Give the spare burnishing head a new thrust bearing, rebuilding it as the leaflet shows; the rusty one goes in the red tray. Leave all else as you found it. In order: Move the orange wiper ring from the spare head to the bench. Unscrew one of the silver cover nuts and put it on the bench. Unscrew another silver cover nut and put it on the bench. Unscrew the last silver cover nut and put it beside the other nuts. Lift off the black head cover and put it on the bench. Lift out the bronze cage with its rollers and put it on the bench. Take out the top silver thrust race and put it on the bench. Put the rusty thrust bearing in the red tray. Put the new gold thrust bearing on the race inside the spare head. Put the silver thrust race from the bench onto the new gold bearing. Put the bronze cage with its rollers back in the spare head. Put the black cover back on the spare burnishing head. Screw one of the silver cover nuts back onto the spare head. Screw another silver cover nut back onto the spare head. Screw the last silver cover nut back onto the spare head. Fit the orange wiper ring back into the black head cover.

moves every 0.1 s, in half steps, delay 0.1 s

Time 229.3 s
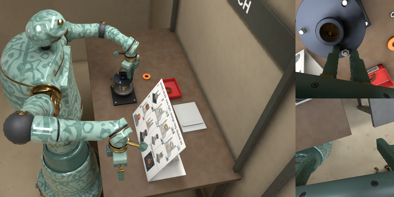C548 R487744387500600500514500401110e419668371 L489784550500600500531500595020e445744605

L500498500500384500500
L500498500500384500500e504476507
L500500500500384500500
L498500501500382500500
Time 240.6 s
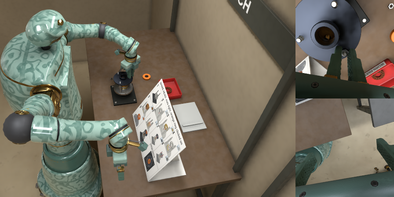C548 R487744387500600500514500401110e419668371 L489785550500600501566500575012e445746604

L499498498498502501514
L499498498498502501508
hold
hold
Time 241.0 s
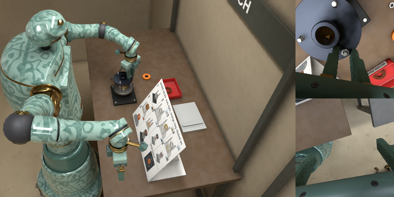C548 R487744387500600500514500401110e419668371 L489784550500600500566500575020e445746604

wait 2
L500488500
L498474501502498499500
L491462509502486499500
L482458518500466500505
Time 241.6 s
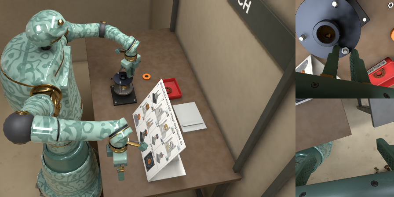C548 R487744387500600500514500401110e419668371 L489781550500600500565500576020e446742606

L471470528500434500500
L464488536500408500497e464468540
L459496538498394501500e456474542
L459498538498392501500
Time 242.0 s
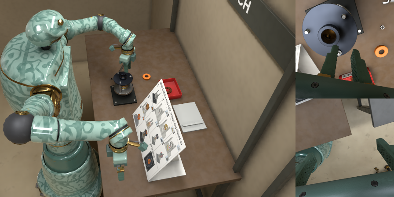C548 R487744387500600500514500401110e419668371 L483776556501600500517500599022e439734614

L460498540501392502500
L460498540501392502500
L459500538501390502500
L459502538501390502500
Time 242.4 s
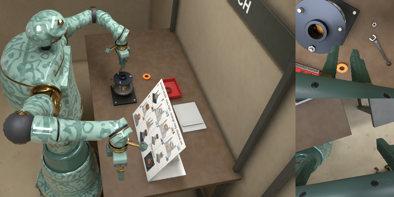C548 R487744387500600500514500401110e419668371 L474776565501600500440501580022e428728622

L461508537501392502500
L462518537500392500500
L469530531500392500500
L472538525499392503500
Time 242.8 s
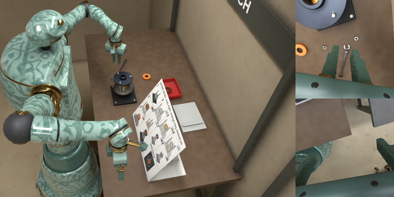C548 R487744387500600500514500401110e419668371 L466778573501600500401501511022e416725627

L478546520499392503500
L483550515500392500500
L485552514502392499500
L485550514501392502500
